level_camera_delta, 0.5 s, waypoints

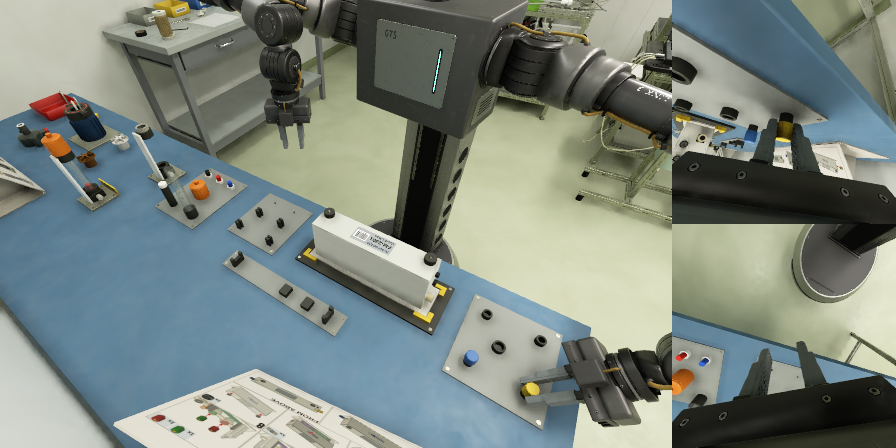R -137 491 765, 0 100 0, 100 0 -5, 34. L 304 595 161, -70 71 6, -8 0 -100, 19. Base. Camera 623, -3 73 68, 100 4 0

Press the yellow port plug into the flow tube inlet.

R500500500 L496468505500484491490 B500500500
